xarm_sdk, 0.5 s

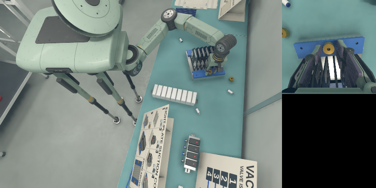R 721 19 87, 0 0 -100, -100 -6 0, 37. Base. Camera 434 -503 947, -15 37 -91, 99 8 -13
arm.set_servo_cartesian([721.3, 19.0, 86.6, -179.8, 0.0, -86.6])
arm.set_gripper_position(259)
base.move(0.0, 0.0, 0.0)

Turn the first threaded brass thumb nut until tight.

arm.set_servo_cartesian([721.2, 19.5, 87.1, -179.8, 0.1, -24.2])
